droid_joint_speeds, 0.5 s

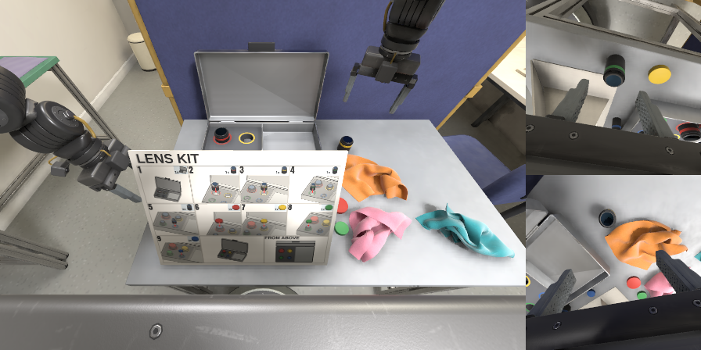R joints 126 24 -128 82 -73 35 -13, 592 -283 229, 0 0 -100, -42 -91 0, 110. L joints 118 64 -122 128 -60 15 65, 402 319 107, 0 -34 -94, 100 0 0, 65. Torso joints 660. Base. Head 0 54. Camera 122 1 546, 58 0 -81, 0 -100 0

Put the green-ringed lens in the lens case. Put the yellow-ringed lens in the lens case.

[-0.11, 0.02, 0.10, -0.08, -0.09, -0.08, 0.60, 0.00, 0.00, 0.00, 0.00, 0.00, 0.00, 0.00, 0.00, 0.41, 0.000, 0.000, 0.000, 0.000, 0.00, 0.00]
